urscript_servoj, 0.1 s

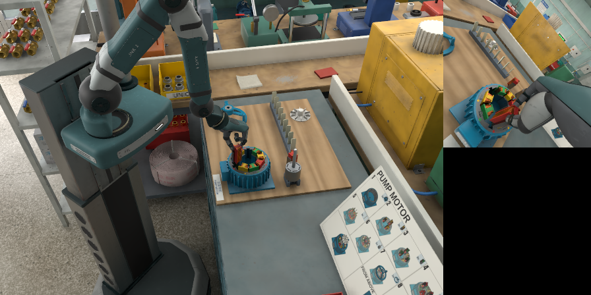R joints -51 35 142 -35 -5, 300 310 186, 5 -3 -100, 58 82 0, 7, tips 16 31 124, 16 62 125, 6 45 62. Torso joints 859. Base. Camera 891 -506 1113, -46 57 -68, 80 60 -4
servoj([-0.8826, 0.6186, 2.4819, -0.6060, -0.0931])
rq_move(235)
set_thumb([0.016, 0.031, 0.124])
set_index([0.016, 0.062, 0.125])
set_middle([0.006, 0.045, 0.062])
set_torso([0.859])
set_base([0.000, 0.000, 0.0000])

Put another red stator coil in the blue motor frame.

servoj([-0.8775, 0.6443, 2.4863, -0.6552, -0.0884])
rq_move(255)
set_thumb([0.019, 0.064, 0.109])
set_index([0.022, 0.029, 0.108])
set_base([0.000, 0.000, -0.0002])
